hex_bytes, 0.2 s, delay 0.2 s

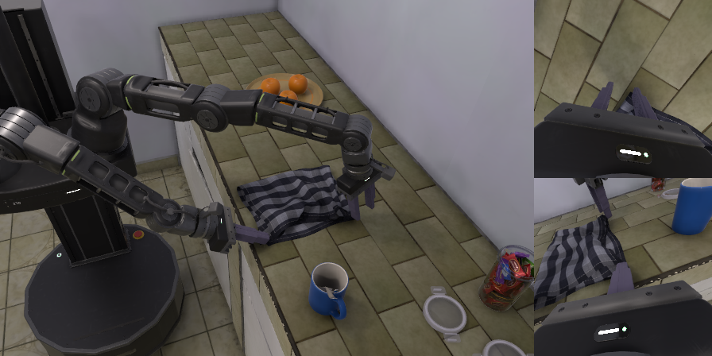R 9 860 669, 86 49 16, 18 -1 -98, 0. L 272 841 754, 24 97 1, -77 20 -61, 42. Camera 879, 2 70 72, 100 -2 0

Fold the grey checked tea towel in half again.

800800800800800800FFF81281A80079E82D65E9DC
